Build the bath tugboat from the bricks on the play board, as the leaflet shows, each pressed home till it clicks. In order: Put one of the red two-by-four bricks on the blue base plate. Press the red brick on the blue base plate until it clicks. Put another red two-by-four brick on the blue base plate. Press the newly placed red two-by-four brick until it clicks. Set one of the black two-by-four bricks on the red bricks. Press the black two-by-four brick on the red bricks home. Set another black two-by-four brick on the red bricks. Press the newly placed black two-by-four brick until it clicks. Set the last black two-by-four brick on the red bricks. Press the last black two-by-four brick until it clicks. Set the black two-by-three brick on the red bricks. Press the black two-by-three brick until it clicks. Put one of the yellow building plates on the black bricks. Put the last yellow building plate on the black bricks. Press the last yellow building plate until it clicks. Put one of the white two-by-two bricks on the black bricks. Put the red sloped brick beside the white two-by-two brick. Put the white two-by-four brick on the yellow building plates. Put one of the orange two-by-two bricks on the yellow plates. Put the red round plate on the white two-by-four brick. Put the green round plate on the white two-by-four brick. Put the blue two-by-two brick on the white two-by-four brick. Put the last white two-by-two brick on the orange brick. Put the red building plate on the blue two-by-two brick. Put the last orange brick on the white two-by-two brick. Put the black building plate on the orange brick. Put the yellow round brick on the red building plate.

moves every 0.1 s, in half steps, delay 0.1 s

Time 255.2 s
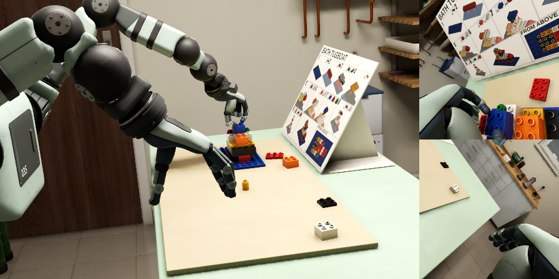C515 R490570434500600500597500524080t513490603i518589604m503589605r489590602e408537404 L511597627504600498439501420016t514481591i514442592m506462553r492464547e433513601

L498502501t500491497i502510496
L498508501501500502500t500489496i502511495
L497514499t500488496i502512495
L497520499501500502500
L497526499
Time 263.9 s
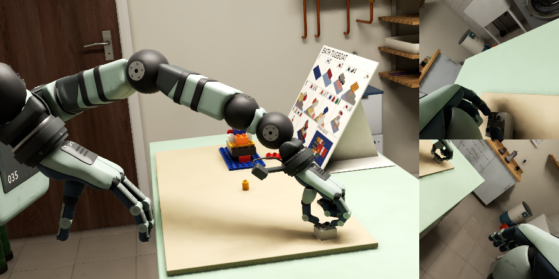C515 R465570408500600500600500500080t513490603i518589604m503589605r489590602e379537398 L546615497500600500412500547011t514478590i515446590m505463560r492466554e465544544

Lt500496499i500505499m500500497r500500498
Lt501495499i501504499m500500497r500500498
Lt501495499r500500498
Lt501494499i501502499m500500498r500500498
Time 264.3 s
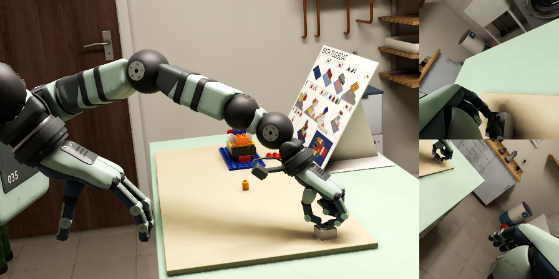C515 R465570408500600500600500500080t513490603i518589604m503589605r489590602e379537398 L546615497500600500412500547003t515473589i516451589m505463557r492466551e465544544

Lt500495499i500502499m500499498r500499498
Lt499506502i498493502m500500505r500500505
L498496504t499511503i498489503m500501506r500500505
L498494504t499513503i498486503m500502504
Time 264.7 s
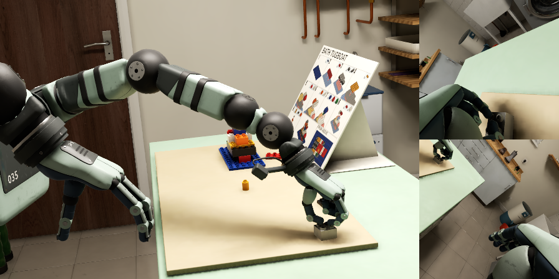C515 R465570408500600500600500500080t513490603i518589604m503589605r489590602e379537398 L546615497500600500412500547003t515472589i515449590m505463558r492466552e465544544

Lt499510501i499490501m500500503r500500502
L496498505500502500500
L496500505
L498502504
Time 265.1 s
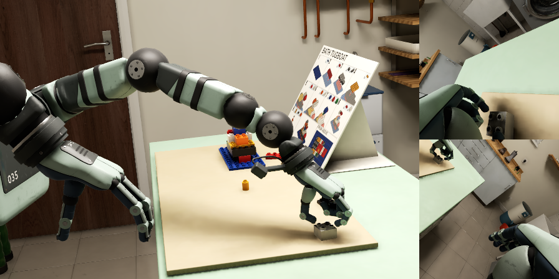C515 R465570408500600500600500500080t513490603i518589604m503589605r489590602e379537398 L545615497500600500412500548021t513484591i514437592m505464562r492466556e465543545

L499504503
L499504503
hold
hold
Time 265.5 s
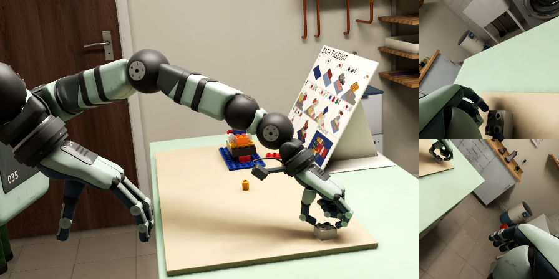C515 R465570408500600500600500500080t513490603i518589604m503589605r489590602e379537398 L546616497500600500412500548022t513484591i514436592m505464563r492466556e465544545

Lt500499500i500501500
Lt501496500i500504500
Lt501495500i500505500
Li501505500
Li500505500
Lt500500499i501503499
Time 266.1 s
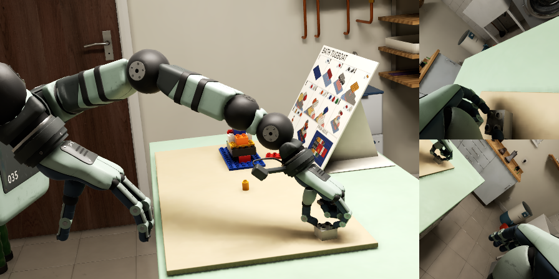C515 R465570408500600500600500500080t513490603i518589604m503589605r489590602e379537398 L546616497500600500412500548016t514481591i514440592m505464563r492466556e465544545

Lt500498499i501504498m500500498r500500498
Lt500497498i501505498
Lt500495499m500500497r500500497
L497492502
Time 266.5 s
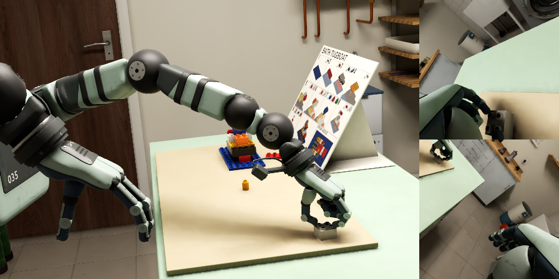C515 R465570408500600500600500500080t513490603i518589604m503589605r489590602e379537398 L546616497500600500412500548016t514481591i514442591m505464561r492466554e465544545

L497482502t500494498i500506498m500500497r500500498
L498468504t501493498i501507498r500500498
L499458503
L499468503t501492497i502509497m500500498r500499498
